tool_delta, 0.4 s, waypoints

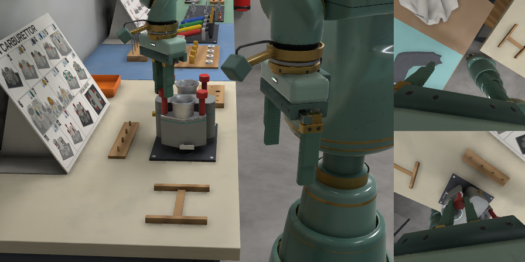R -75 375 1081, 0 100 0, -63 0 77, 23. L 120 307 620, 0 100 0, -22 0 98, 110. Base. Camera 529, 0 40 92, 100 1 0

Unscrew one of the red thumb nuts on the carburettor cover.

R500500495500500498489 L500500500500500500500 B500500500
